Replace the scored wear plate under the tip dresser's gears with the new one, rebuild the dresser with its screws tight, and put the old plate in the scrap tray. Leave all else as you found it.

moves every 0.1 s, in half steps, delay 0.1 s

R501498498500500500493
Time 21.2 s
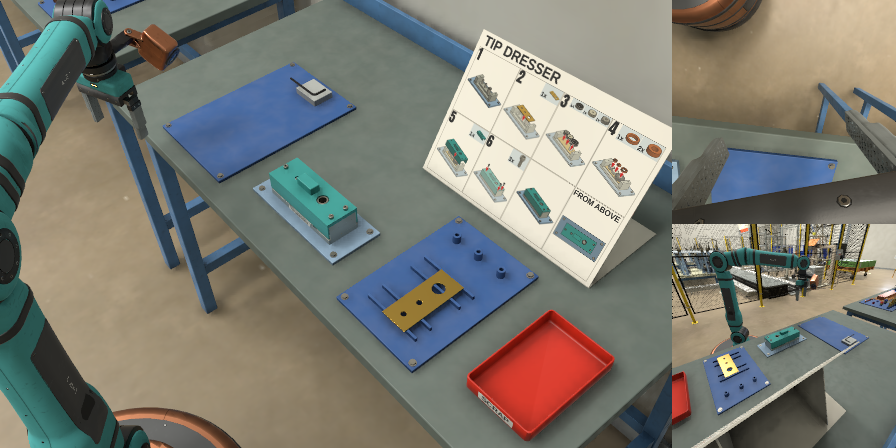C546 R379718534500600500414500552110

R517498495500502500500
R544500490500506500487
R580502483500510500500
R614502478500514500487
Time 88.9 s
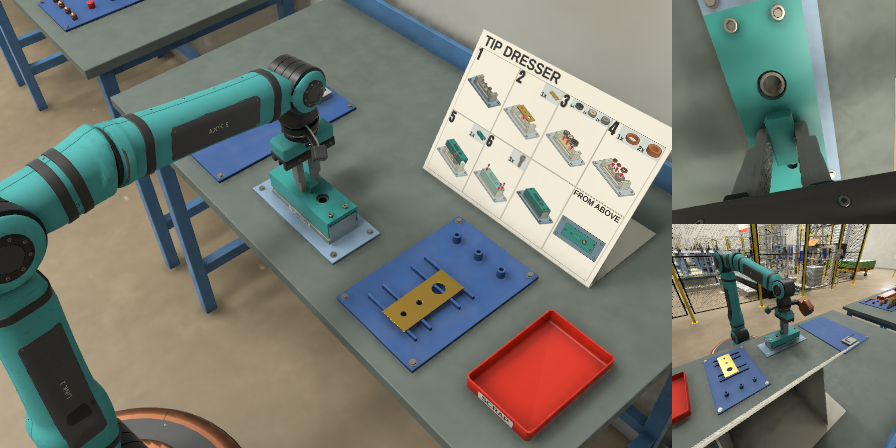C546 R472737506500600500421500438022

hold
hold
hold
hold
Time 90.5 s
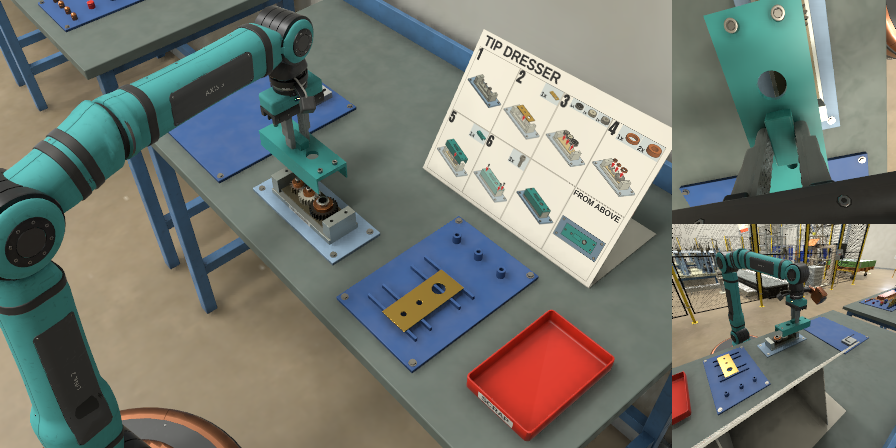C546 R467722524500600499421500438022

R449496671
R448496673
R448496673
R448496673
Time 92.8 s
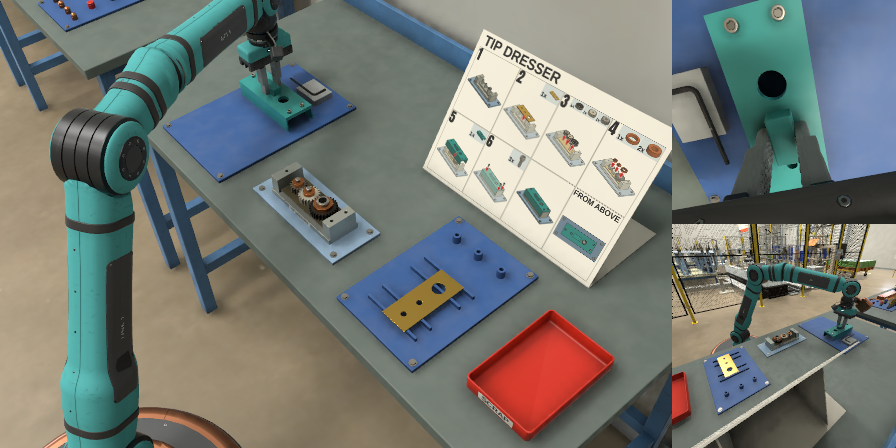C546 R448741591500600500421500438022

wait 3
R501496498
R501498498
hold
hold
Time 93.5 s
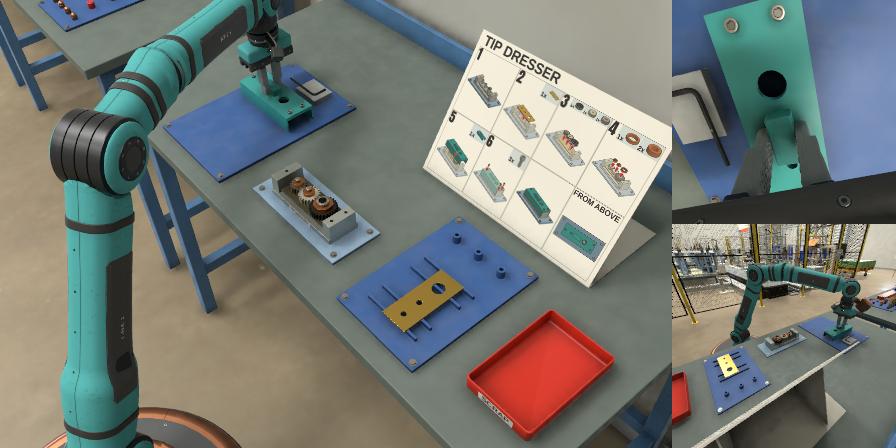C546 R448742591500600500421500438022

hold
R503470491
R507446479500500500504
R518436443
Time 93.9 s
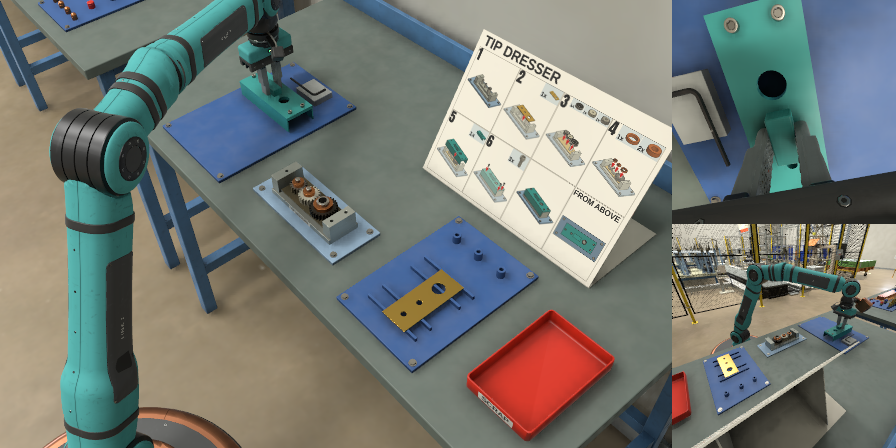C546 R448740591500600500421500438022

R530446402500500500510
R543466365500500500504
R552484345
R556494335500500500508
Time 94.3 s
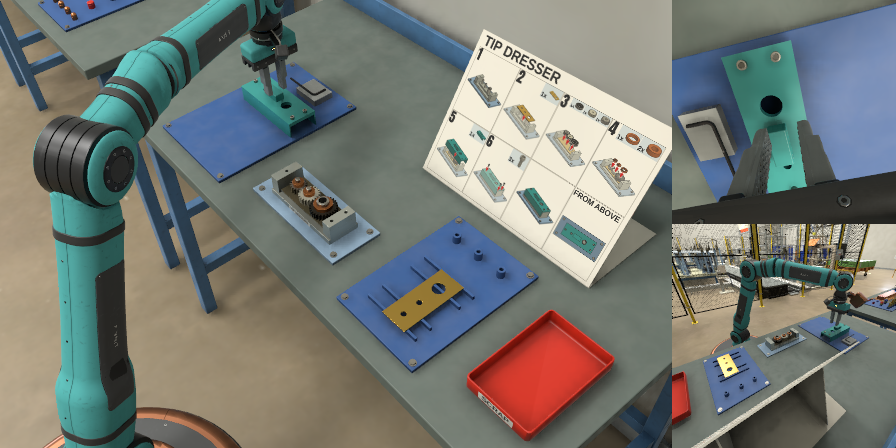C546 R453733576500600500422500438026

R555496331500500500517
R555498331
R554498328498500499508
R554498328
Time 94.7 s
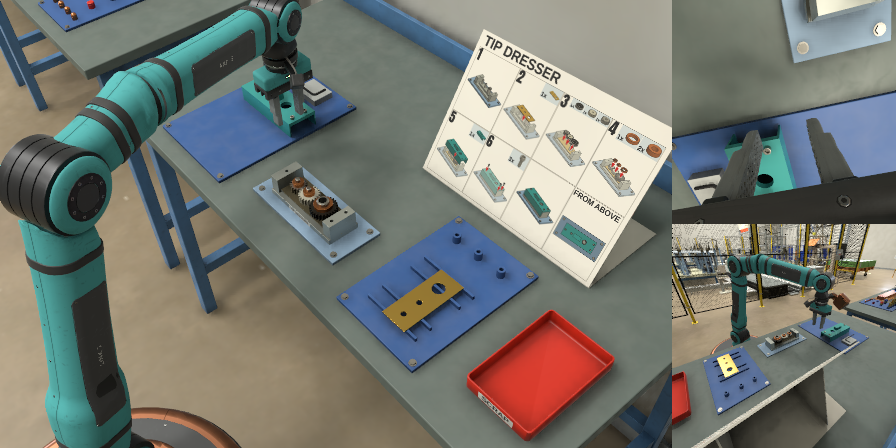C546 R461732550500600501422500438051

R554498328498500499509
R555496331
R555498331500500500508
R554498333
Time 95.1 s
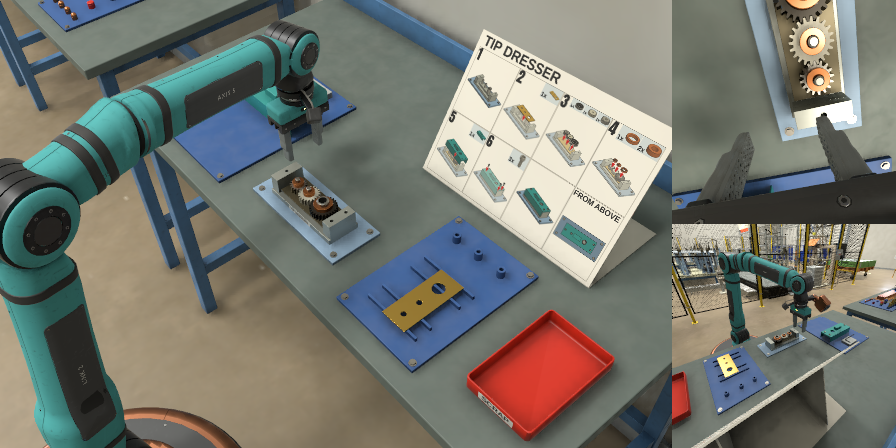C546 R470732523500600500422500438068

R550500339
R539512376
R525524418
R513524458
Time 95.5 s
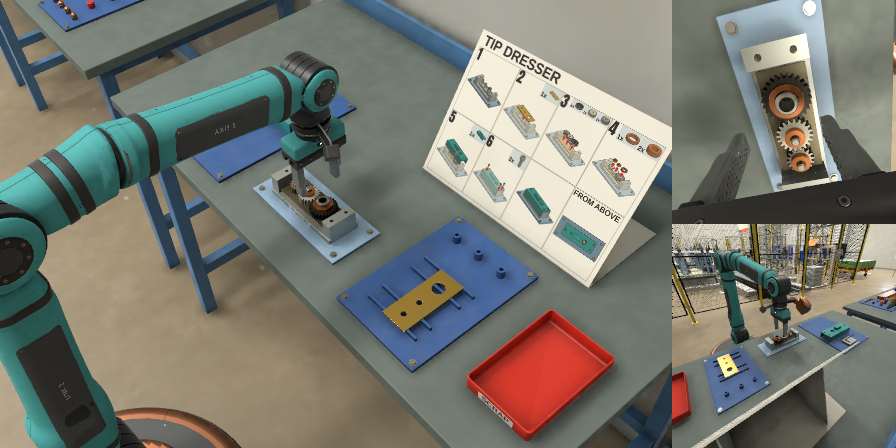C546 R478733500499600501422500438068

hold
hold
R499500497
hold
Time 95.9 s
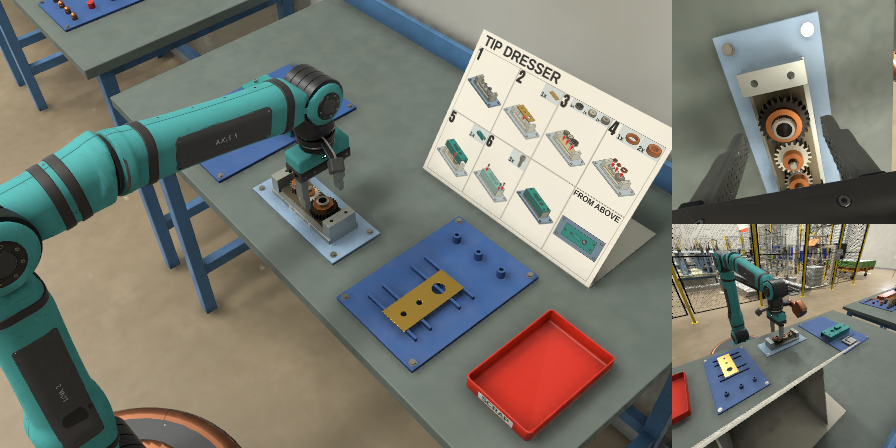C546 R479736497500600500422500438068

hold
hold
hold
R497498501
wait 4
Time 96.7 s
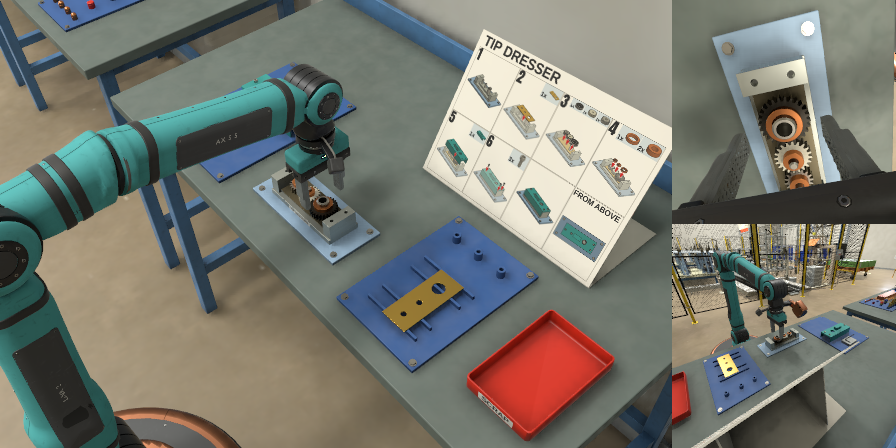C546 R479736497500600500422500438068

R498516499
R496534499
R498550499
R498550499
R498536499
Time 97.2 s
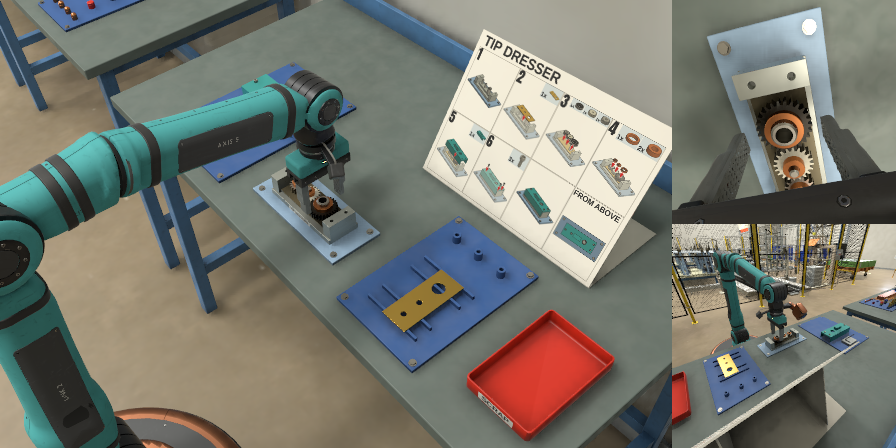C546 R479741497500600500422500438068

R498518499
hold
hold
hold
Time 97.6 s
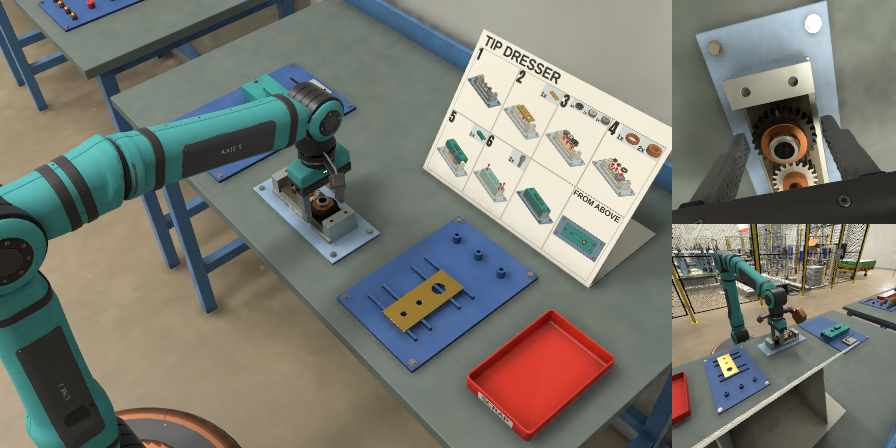C546 R479745497500600500422500438068

R498498499500500500470
hold
hold
hold
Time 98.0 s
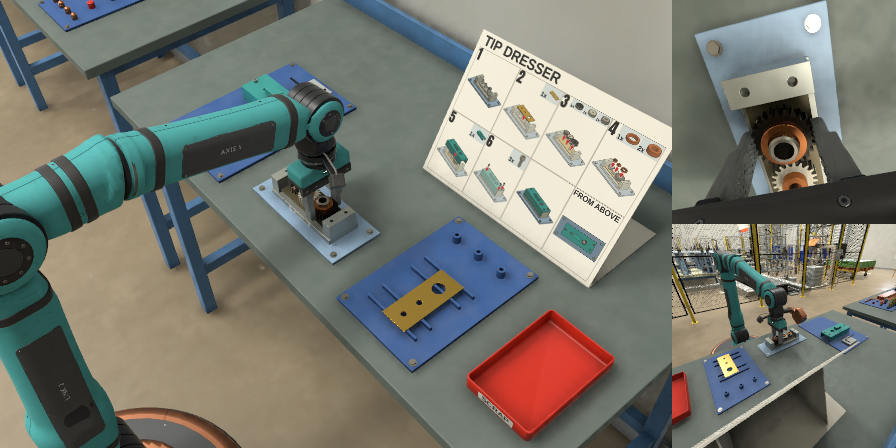C546 R478745497500600500422500438050

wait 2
R498480499
R498460499
R499442497
R495434502
R479440529
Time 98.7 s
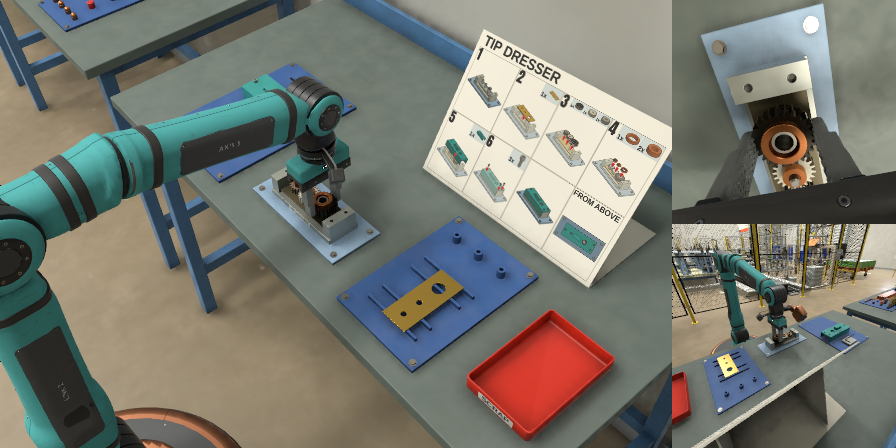C546 R478741497500600500422500438050

R459454562
R436470598
R419484622
R410492636
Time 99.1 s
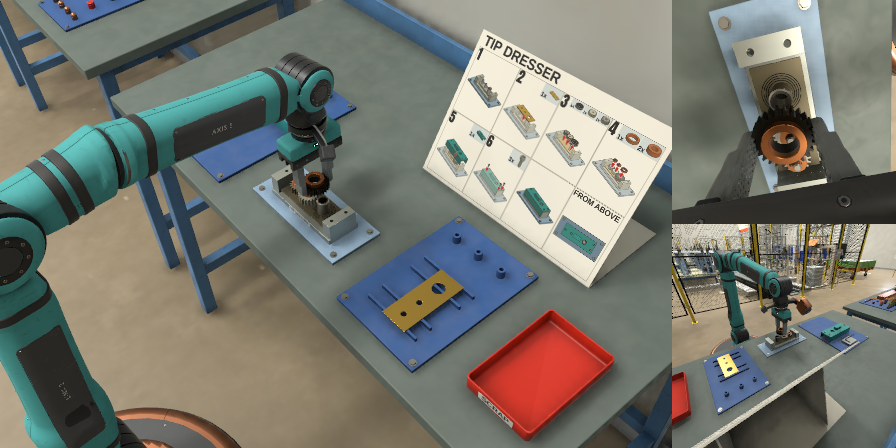C546 R474734505500600500422500438050

R406496643
R405498645
R405496645
R405498645
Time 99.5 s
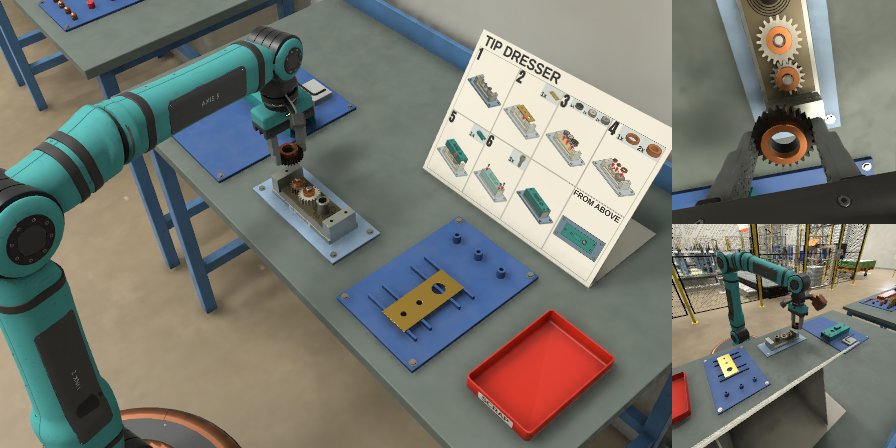C546 R460733526500600499422500438050

R408502642
R418522626
R433546601
R455574567
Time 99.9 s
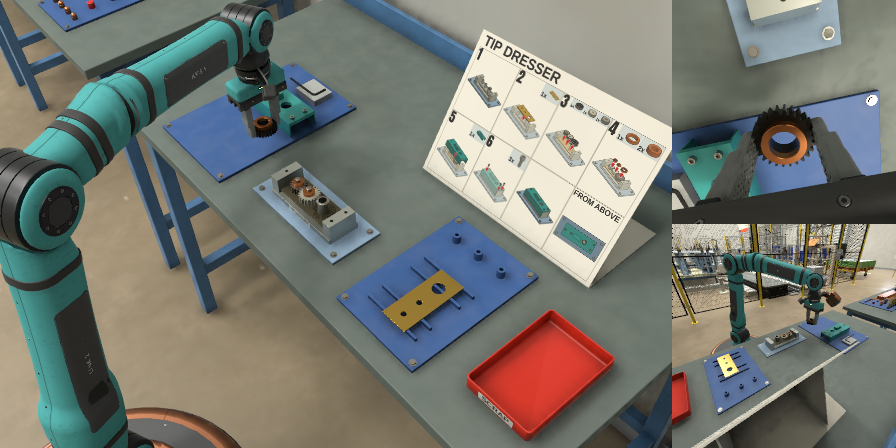C546 R446734549500600499422500438050

R475588534
R492580512
R497560501
R499534497
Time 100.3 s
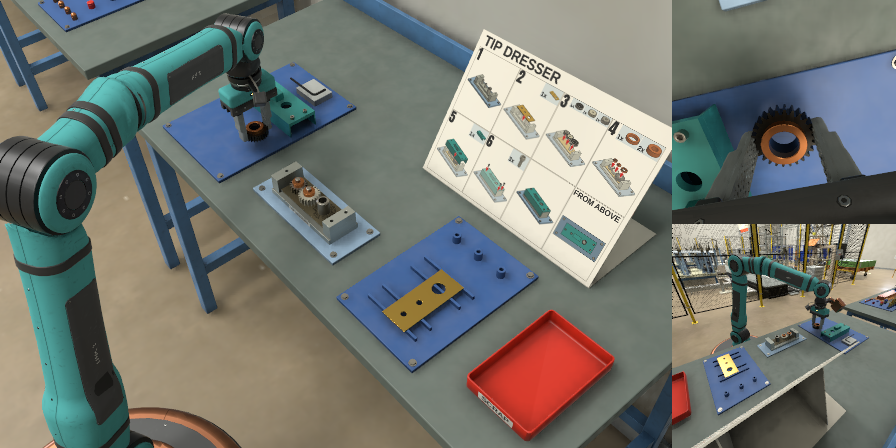C546 R441746557500600500422500438050

hold
hold
hold
hold
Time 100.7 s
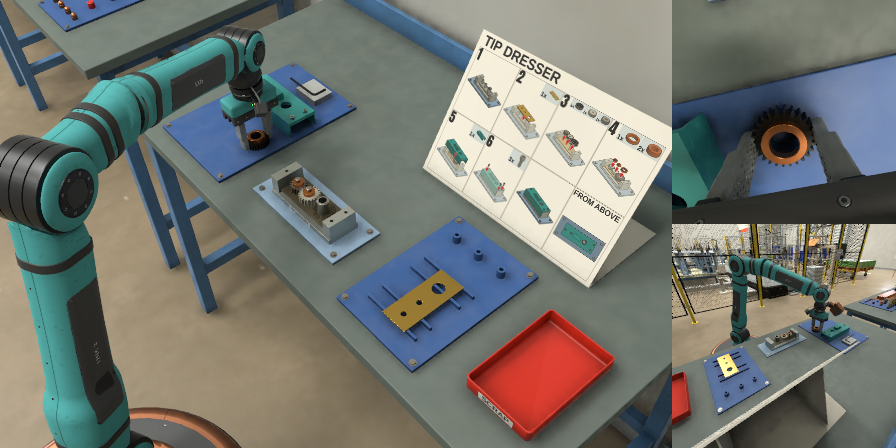C546 R440751557500600500422500438050

hold
hold
R501496498
hold
hold
R501498498500500500515
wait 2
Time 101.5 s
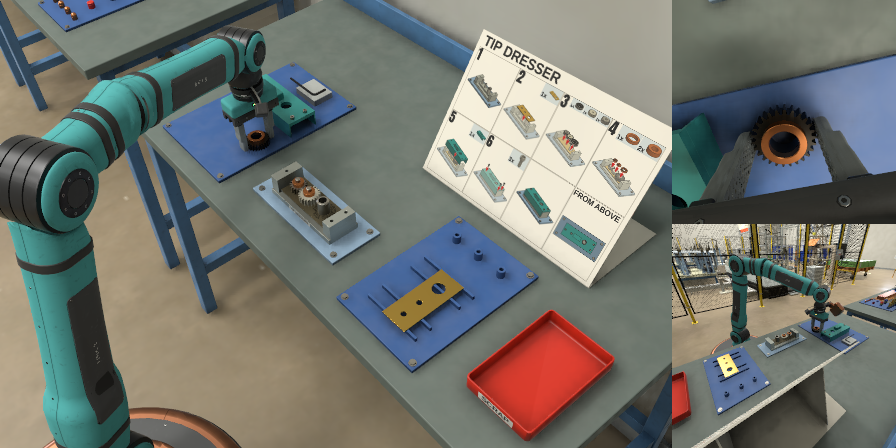C546 R441751557500600500422500438065

hold
R501486498
R501464498
R501436496
R502410494
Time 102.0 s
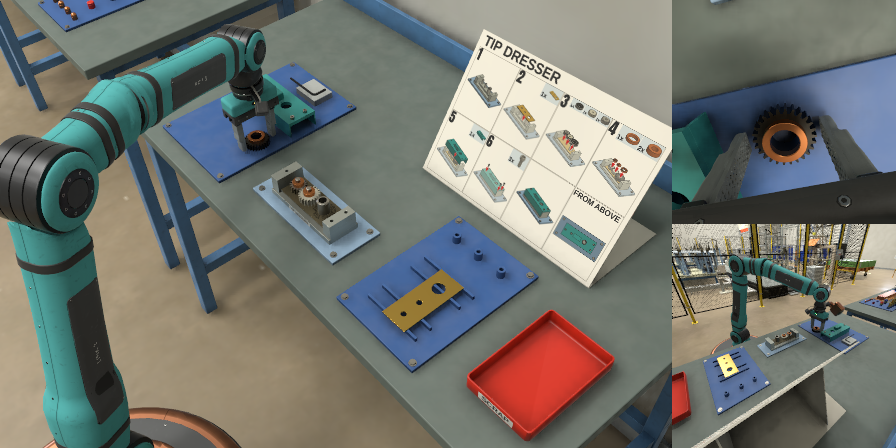C546 R441750557500600500422500438065

R515408469500500500497
R539426431
R564452391
R581476365
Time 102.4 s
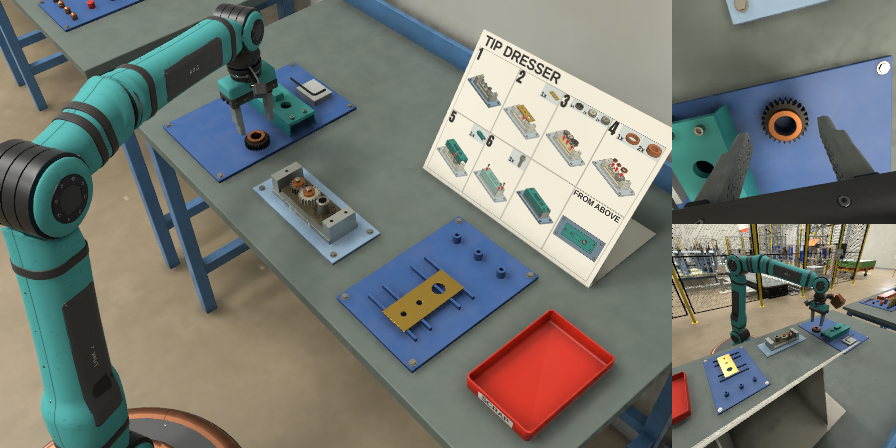C546 R443737554500600500422500438062

R588488353500500500497
R590496347
R590498345
R592498346
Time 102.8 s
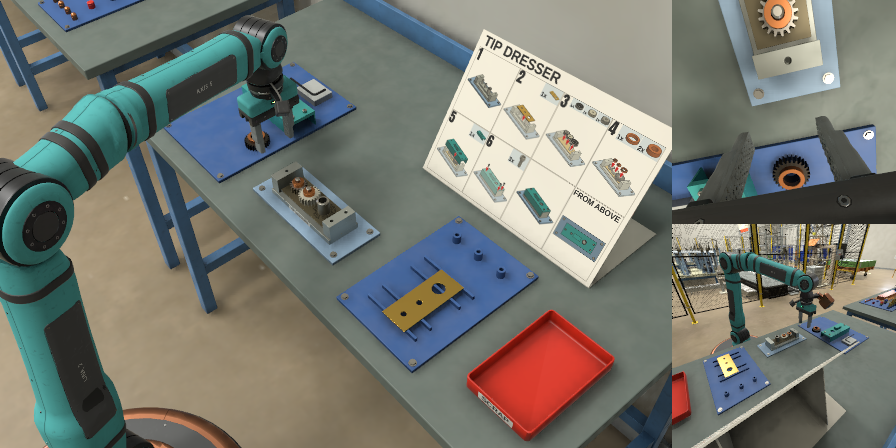C546 R456734532499600501422500438059

R582512363
R563538393
R539558431499500497497
R520564462
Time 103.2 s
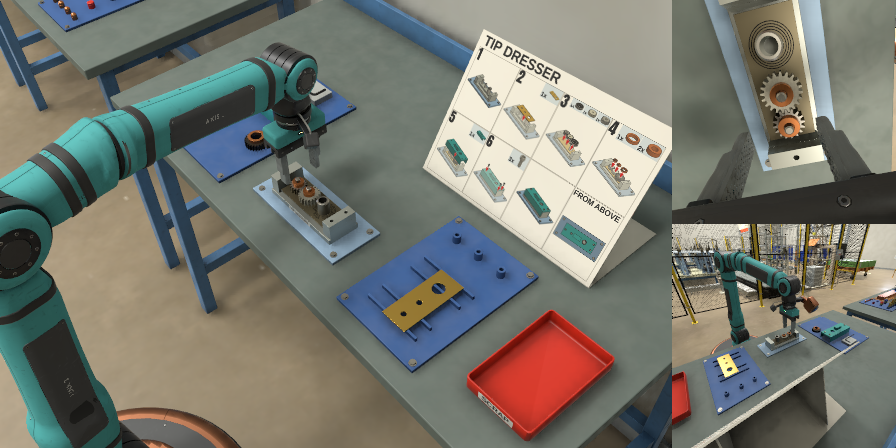C546 R469736511499600501422500438059

R508552484
R503532492
R499514497498500499469
hold
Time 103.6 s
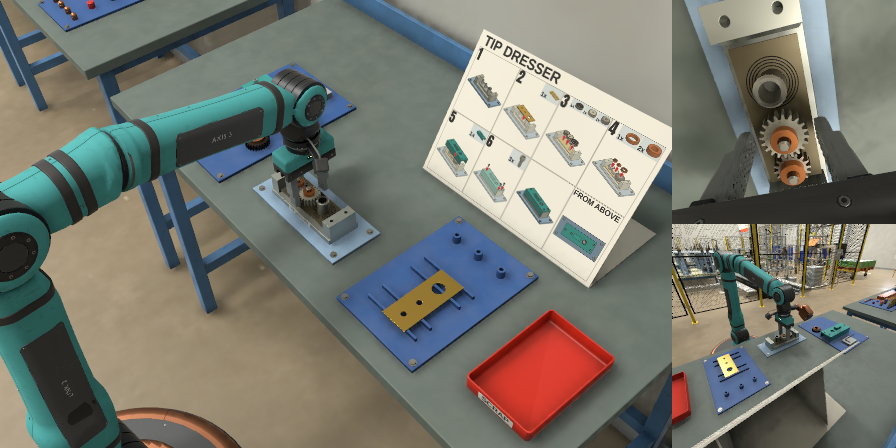C546 R472745506500600500422500438056

hold
hold
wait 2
R498480499
R498460499
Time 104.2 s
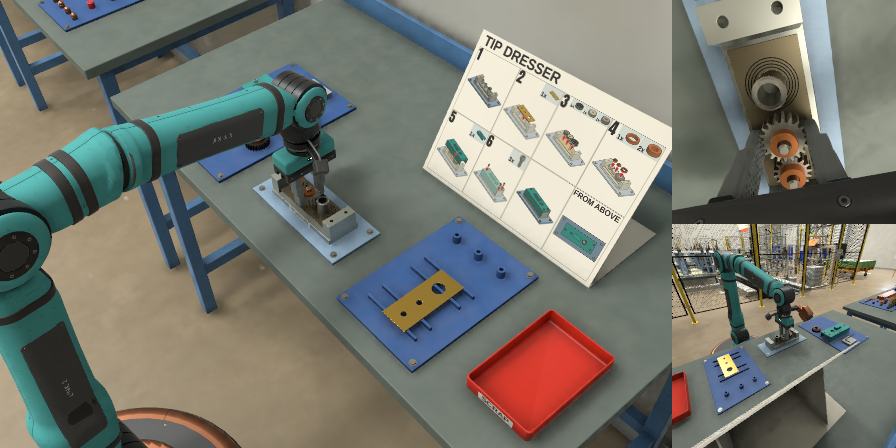C546 R472745506500600500422500438037

R498440499
R494432504
R475442534
R453456573
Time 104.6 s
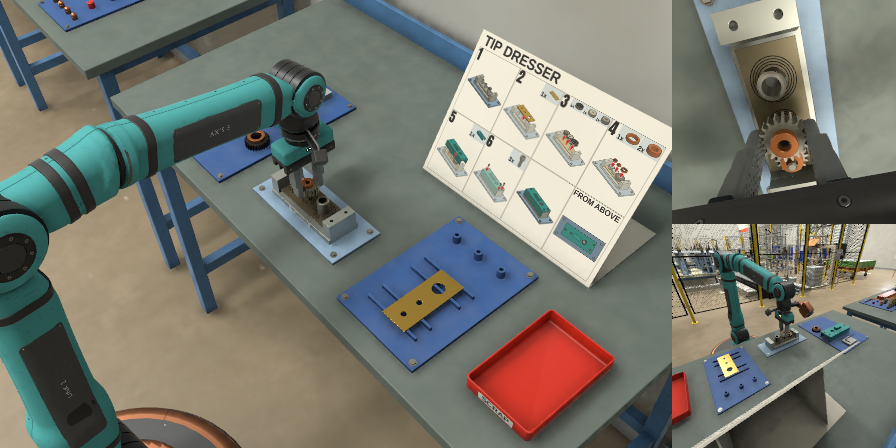C546 R471738506500600500422500438037

R428476608
R414488631
R406496643
R402496648
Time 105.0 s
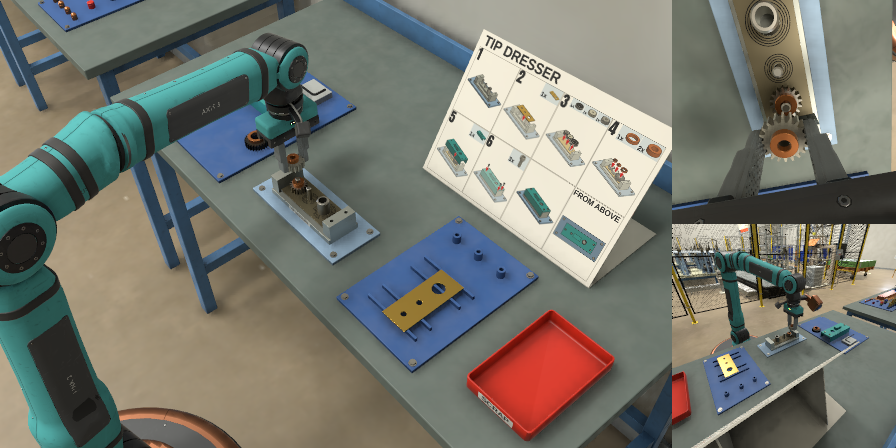C546 R463733520500600499422500438037

R401498650
R400498652
R400498652
R402502648
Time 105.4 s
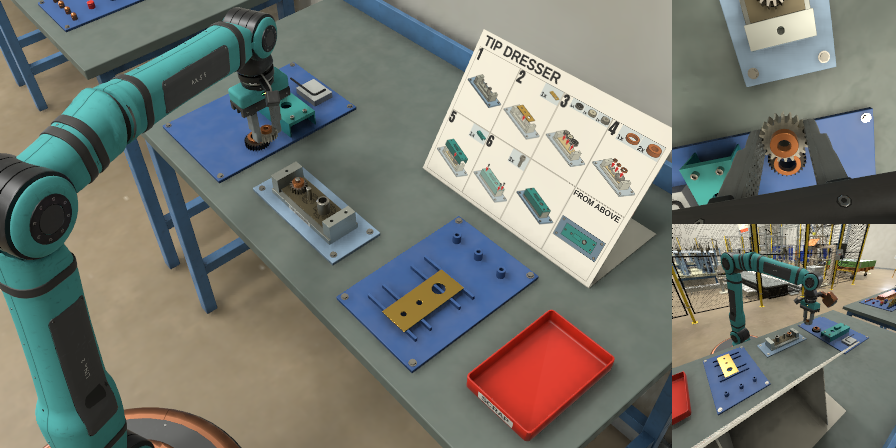C546 R448733543501600499422500438037

R410518636
R424542615
R447570579
R470590543
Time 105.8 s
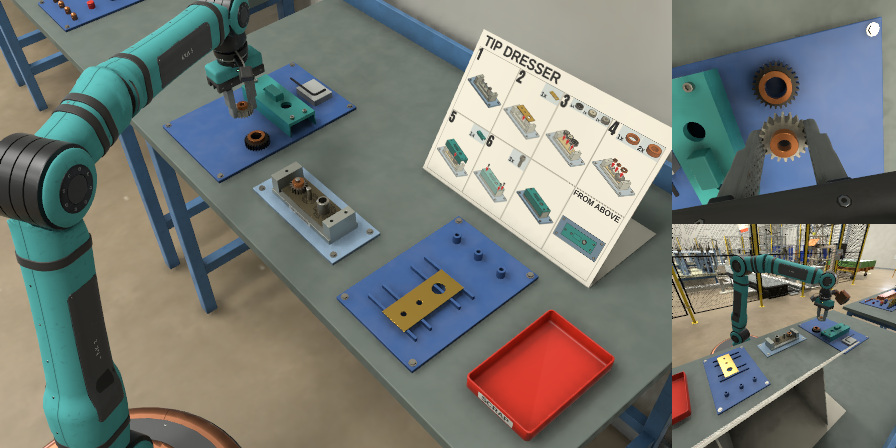C546 R434735565501600499422500438037

R488584517
R497568503
R500538500
hold
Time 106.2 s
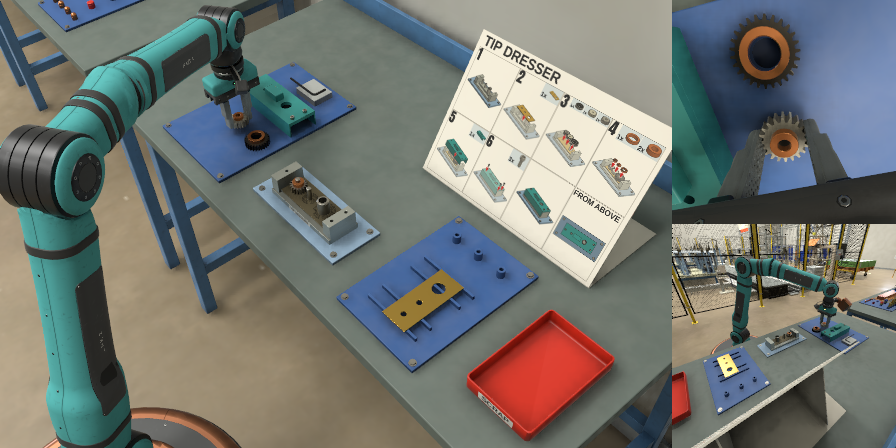C546 R430748571500600499422500438037

R501504498
hold
hold
hold
R501500498500500500516
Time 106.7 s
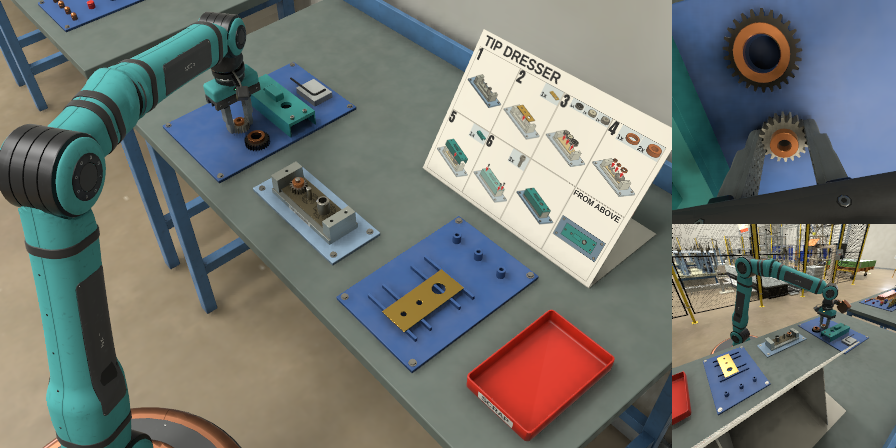C546 R430751571500600500422500438037

hold
hold
hold
R499492497
R499476497
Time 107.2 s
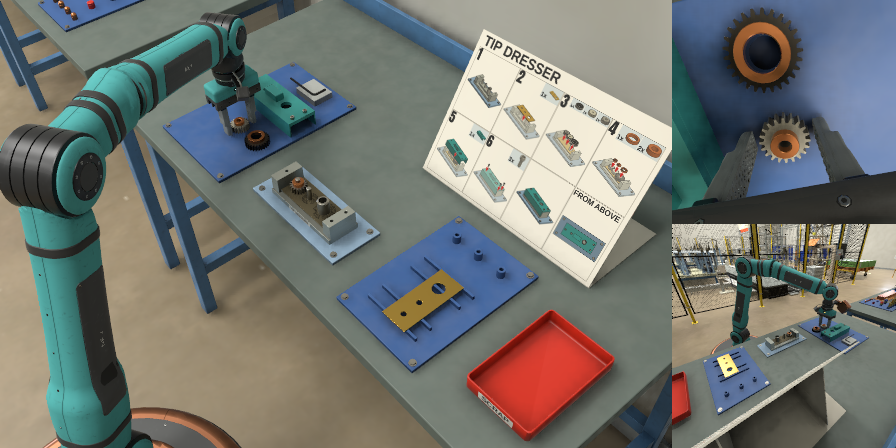C546 R430751571500600500422500438053

R501452496
R501426496
R507408487
R525416458
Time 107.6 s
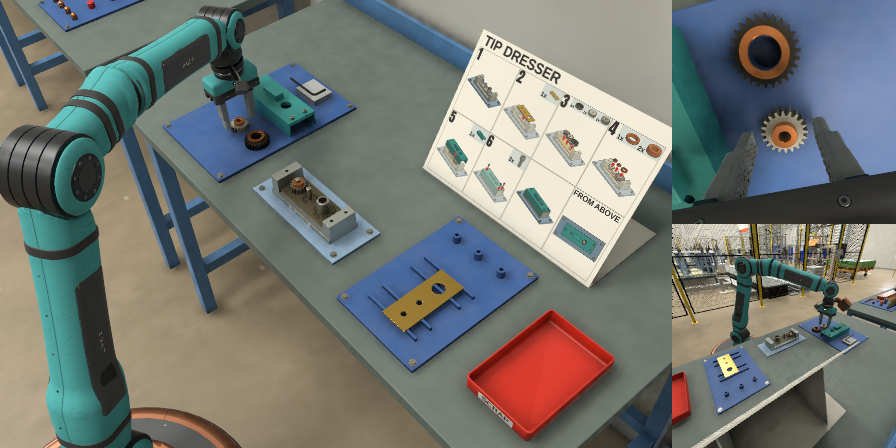C546 R430746571500600500422500438053

R547434421
R569462388
R580480367500500500497
R588492357
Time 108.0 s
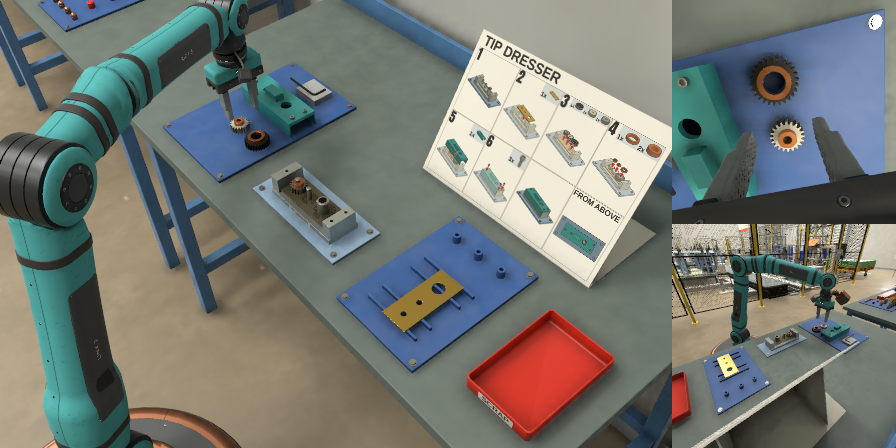C546 R436735562500600500422500438053

R589496353
R589496353
R589498353
R589498353
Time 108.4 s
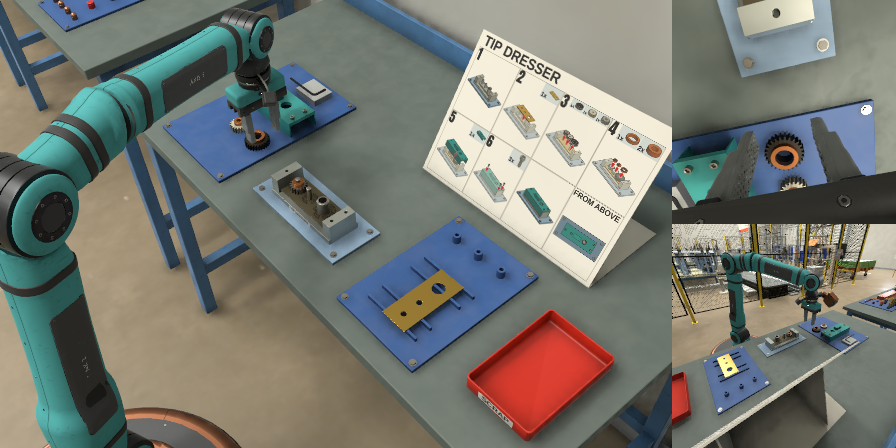C546 R449734540500600500422500438050

R586504358
R567526388
R546552423
R525562458
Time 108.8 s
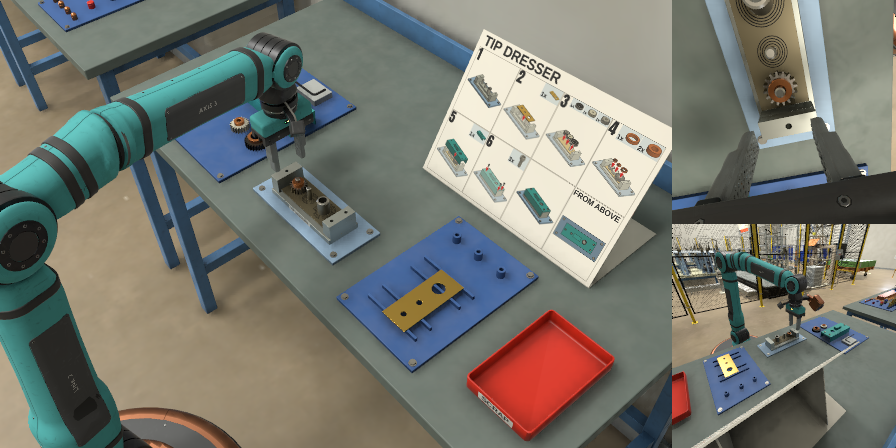C546 R463735518500600500422500438050

R511560481
R503540491
R499520497501500498467
hold
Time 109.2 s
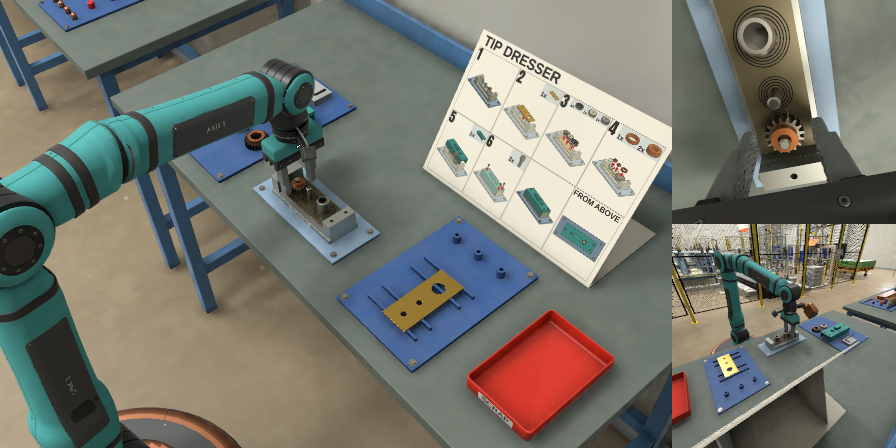C546 R466744513500600500422500438050

R498500499
R498498499500500500500
hold
hold
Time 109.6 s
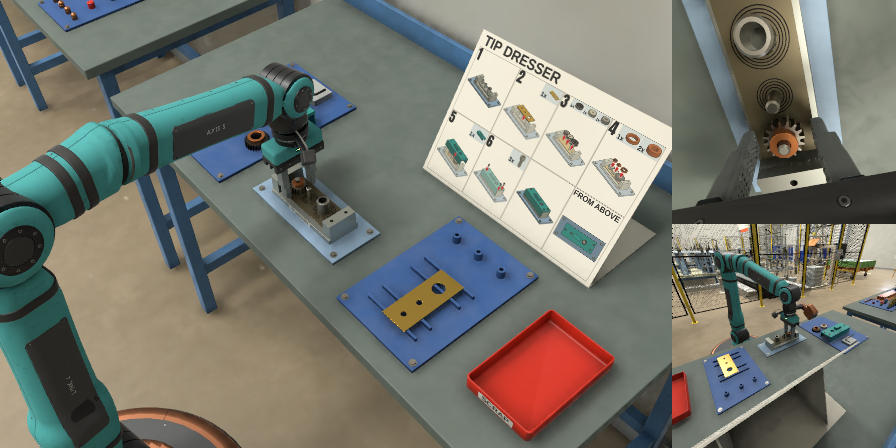C546 R466745513500600500422500438039

hold
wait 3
R499480497
R499460497
R499442497
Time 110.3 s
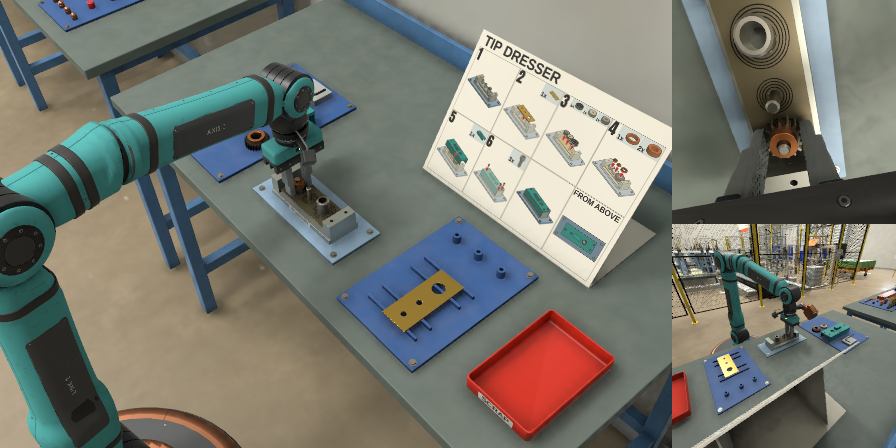C546 R466745513500600500422500438030

R495436502
R479444529
R460454560
R437472596
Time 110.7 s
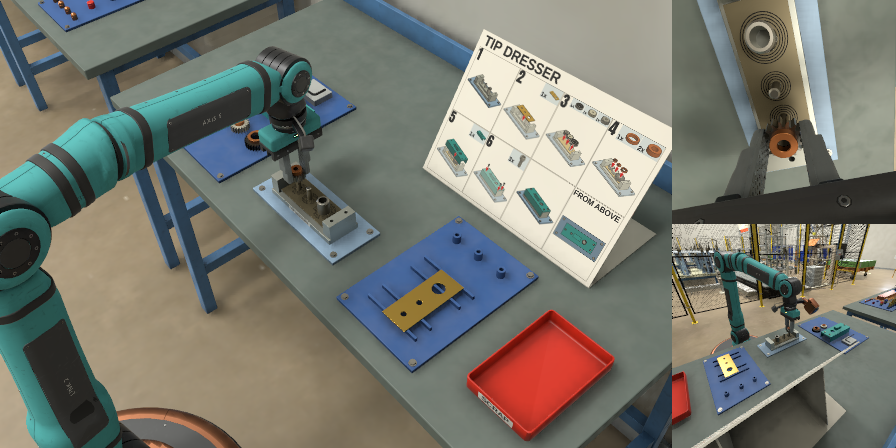C546 R465736514500600500422500438030

R420484620
R410492636
R404496640
R404498642
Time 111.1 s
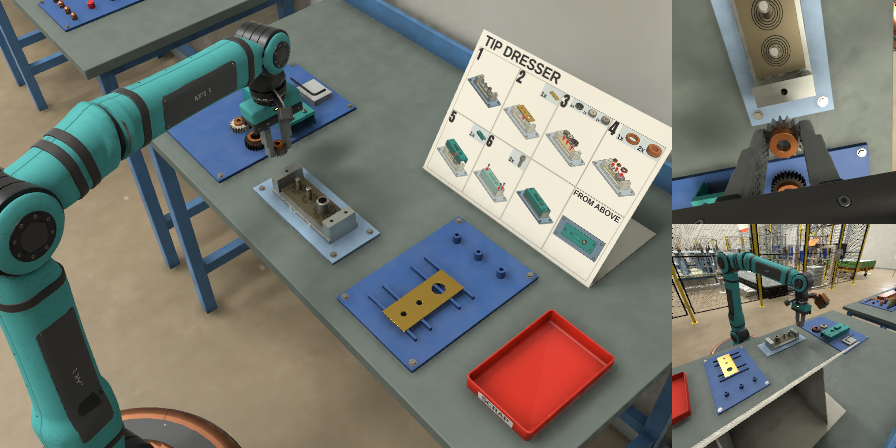C546 R455733531501600499422500438030

R404498642
R404498642
R406498643
R406498643
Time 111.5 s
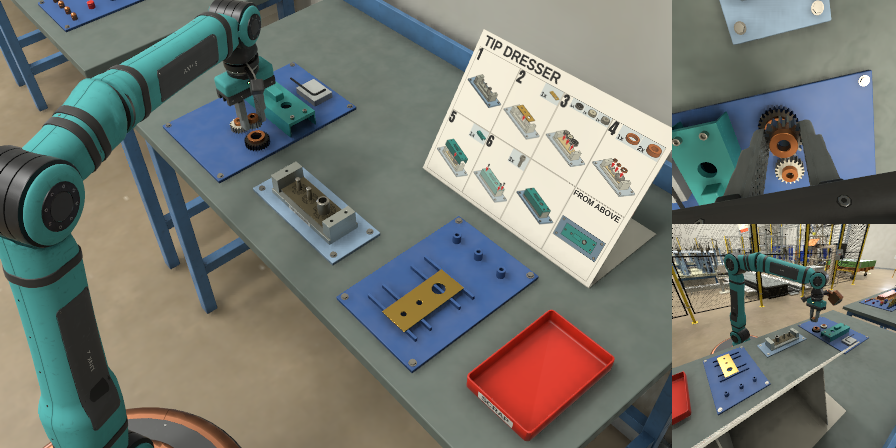C546 R440733553501600499422500438030

R406502641
R417524623
R433548600
R457574563
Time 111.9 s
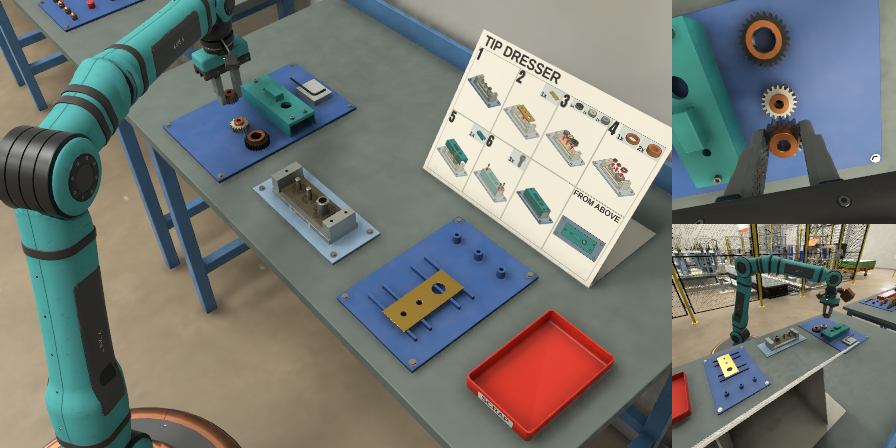C546 R425734576501600499422500438030

R478588533
R492580512
R497560501
R499534497
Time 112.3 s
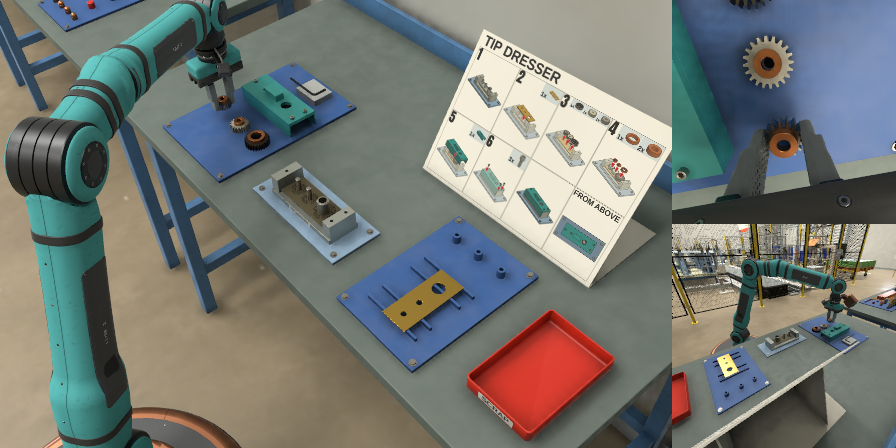C546 R420746584500600500422500438030

hold
hold
hold
hold
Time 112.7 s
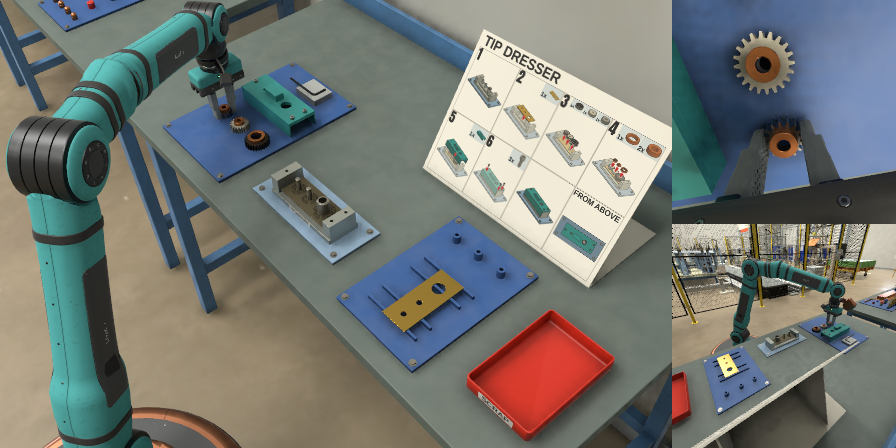C546 R420751584500600500422500438030

R501498498500500500515
hold
hold
hold
